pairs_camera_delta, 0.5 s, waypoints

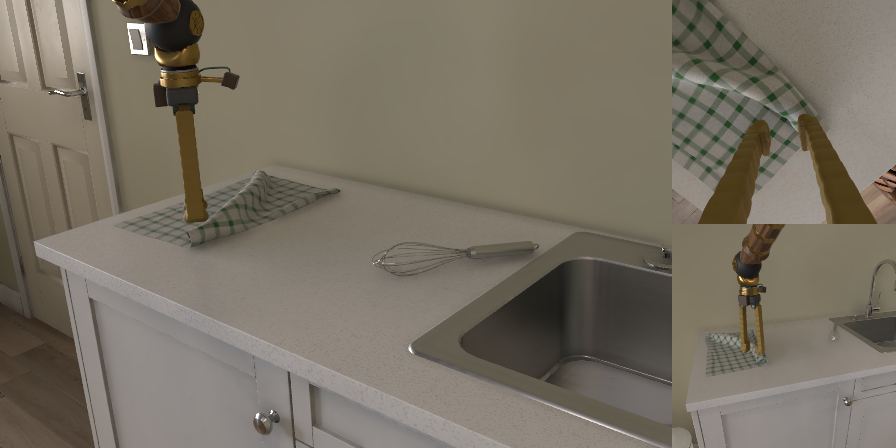R -254 -33 1315, 4 94 35, 20 33 -92, 40. Camera 1377, -5 -94 -34

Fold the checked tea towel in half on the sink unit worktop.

position x=-65 y=-35 z=+37 rotation rx=-0.1 ry=+0.1 rz=-0.2
